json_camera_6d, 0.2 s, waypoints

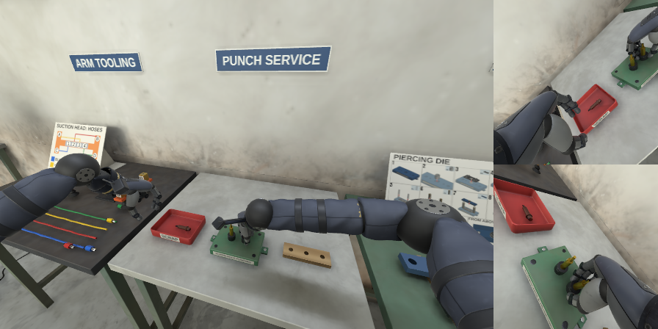R -5 250 613, 0 89 45, -23 -44 87, 19, tips 15 30 124, 22 65 125, 4 64 125, -13 59 122, -27 61 109. L -311 145 562, 0 89 46, -43 41 -80, 40, tips 15 -19 124, 24 -74 125, 6 -75 126, -10 -40 66, -21 -39 60. Base. Camera 550, 0 -89 -46
{"right": {"position": [-0.005, 0.250, 0.613], "rotation": [-0.974, 0.103, -0.203, -0.228, -0.438, 0.870], "gripper": 0.019, "thumb": [0.015, 0.030, 0.124], "index": [0.022, 0.065, 0.125], "middle": [0.004, 0.064, 0.125], "ring": [-0.013, 0.059, 0.122], "little": [-0.027, 0.061, 0.109]}, "left": {"position": [-0.311, 0.145, 0.562], "rotation": [0.903, 0.199, -0.381, -0.430, 0.410, -0.805], "gripper": 0.040, "thumb": [0.015, -0.019, 0.124], "index": [0.024, -0.074, 0.125], "middle": [0.006, -0.075, 0.126], "ring": [-0.010, -0.040, 0.066], "little": [-0.021, -0.039, 0.060]}, "base": [0.000, 0.000, 0.000]}

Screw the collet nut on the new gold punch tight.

{"right": {"position": [-0.006, 0.248, 0.615], "rotation": [-0.965, -0.117, 0.235, 0.263, -0.438, 0.860], "gripper": 0.004, "thumb": [0.017, 0.044, 0.120], "index": [0.021, 0.057, 0.123], "middle": [0.005, 0.059, 0.124], "ring": [-0.013, 0.059, 0.122], "little": [-0.027, 0.061, 0.109]}, "left": {"position": [-0.311, 0.145, 0.562], "rotation": [0.903, 0.198, -0.381, -0.430, 0.410, -0.804], "gripper": 0.040, "thumb": [0.015, -0.020, 0.124], "index": [0.024, -0.074, 0.125], "middle": [0.006, -0.074, 0.126], "ring": [-0.010, -0.041, 0.065], "little": [-0.021, -0.039, 0.059]}, "base": [0.000, 0.000, 0.000]}
